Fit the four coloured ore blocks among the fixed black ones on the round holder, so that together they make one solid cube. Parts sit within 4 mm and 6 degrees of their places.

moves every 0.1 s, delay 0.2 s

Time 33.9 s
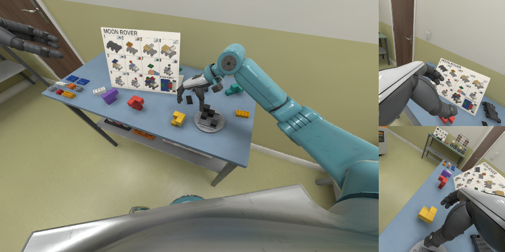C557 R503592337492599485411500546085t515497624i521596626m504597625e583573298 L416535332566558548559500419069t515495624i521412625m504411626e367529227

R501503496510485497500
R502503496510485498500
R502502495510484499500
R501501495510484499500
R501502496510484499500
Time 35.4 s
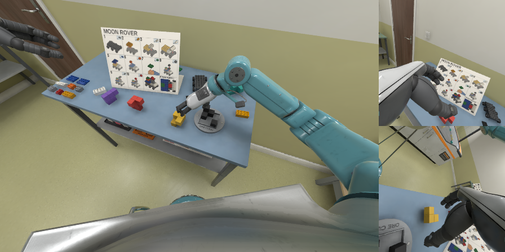C557 R506596332484592537408500460085t515497624i521596626m504597625e592573294 L416535332566558548559500419069t515495624i521412625m504411626e367529227

R503502497508484506500
R503503497508484506500
R503504498508484507500
R503505498507485507500
R503505498507485507500
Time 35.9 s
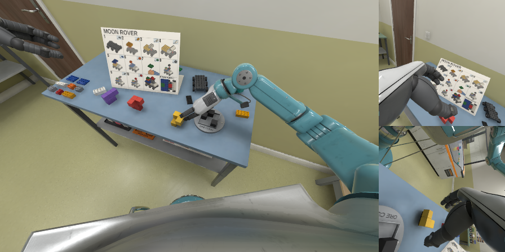C557 R507597331463583543424500435085t515497624i521596626m504597625e597575290 L416535332566558548559500419069t515495624i521412625m504411626e367529227

R502506499506484508500
R500507500506484508500
R497510502505486508500
R494512502504489507500
R493511503503493504500
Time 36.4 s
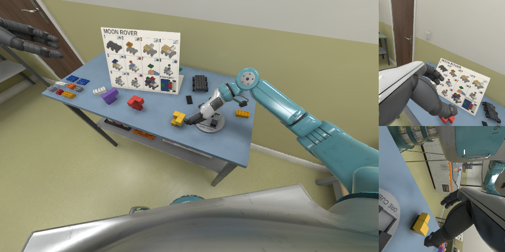C557 R507599330440570538446500416085t515497624i521596626m504597625e597578287 L416535332566558548559500419069t515495624i521412625m504411626e367529227

R493510503502496502500
R496506502
hold
R500500500
hold
